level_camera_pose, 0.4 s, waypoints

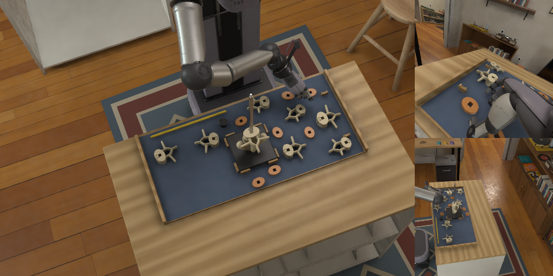R 208 1647 951, 42 89 18, 41 -1 -91, 36, tips 12 6 94, 12 73 95, 5 36 62, -9 33 55. Base. Camera 2475, -7 90 43, 100 7 0
R552912488542589518541499409036t500500500i500500500m500500500r500500500 B500500500

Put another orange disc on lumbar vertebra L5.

R556919489541589519541501409027t501508496i501493496
